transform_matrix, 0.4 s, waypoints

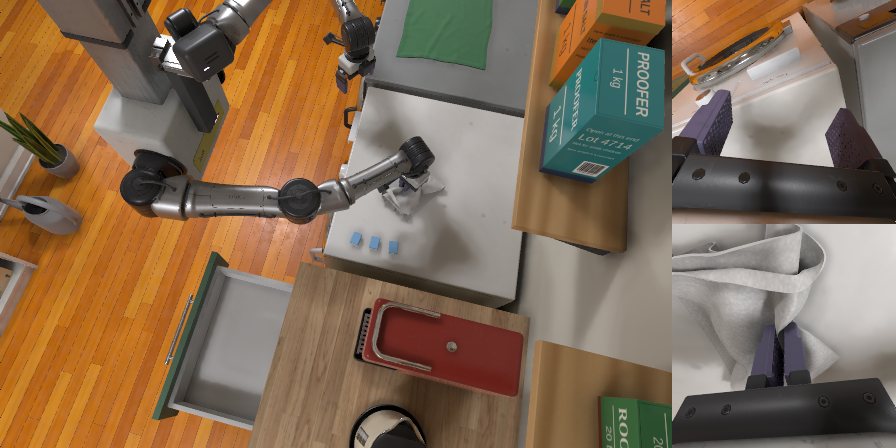R 668 39 876, 0 0 -100, -85 53 -1, 6. L 446 298 972, 0 0 -100, 57 82 0, 94. Base. Camera 598 -535 2036, -8 32 -94, 97 24 0
right matrix: -0.529 -0.849 0.004 0.668 -0.849 0.529 -0.004 0.039 0.001 -0.006 -1.000 0.876; gripper: 0.006
left matrix: -0.819 0.574 -0.002 0.446 0.574 0.819 -0.001 0.298 0.001 -0.002 -1.000 0.972; gripper: 0.094
base: 0.000 0.000 0.000

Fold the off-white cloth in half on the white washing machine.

right matrix: -0.529 -0.849 0.002 0.630 -0.849 0.529 -0.004 0.026 0.002 -0.004 -1.000 0.876
left matrix: -0.819 0.574 -0.002 0.445 0.574 0.819 -0.001 0.298 0.001 -0.002 -1.000 0.972
